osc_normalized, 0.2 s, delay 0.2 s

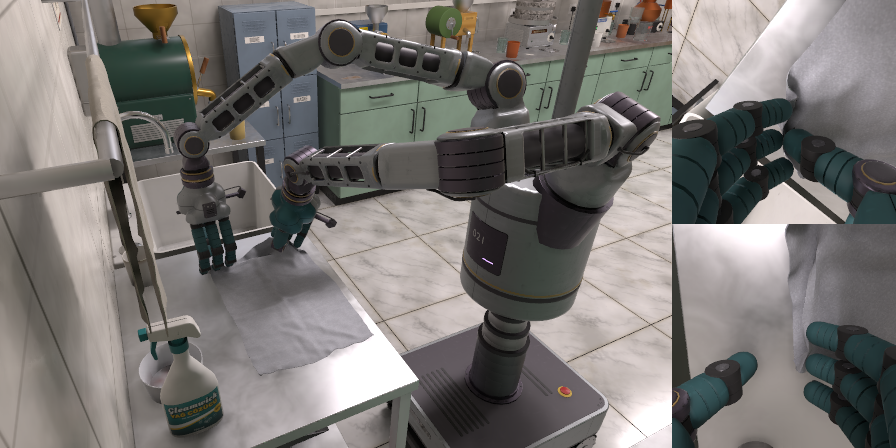R 880 -321 902, 0 3 -100, -9 100 3, 52, tips 0 -44 234, 37 36 235, 0 36 234, -37 35 234. L 661 -296 920, 0 -49 -87, 71 61 -35, 0, tips 0 14 231, 37 -4 232, 0 -13 235, -37 -1 233. Camera 1034 857 1695, -36 -78 -52, -91 42 0

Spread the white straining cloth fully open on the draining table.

[0.000, 0.006, 0.126, 0.000, 0.000, 0.001, 0.54, 0.000, 0.006, -0.001, 0.000, 0.000, 0.000, 0.000, 0.000, 0.000, 0.000, 0.000, 0.000, 0.001, 0.004, 0.000, 0.000, 0.000, 0.001, 1.00, 0.000, 0.000, 0.000, 0.000, 0.000, 0.000, 0.000, 0.000, 0.000, 0.000, 0.000, 0.000]
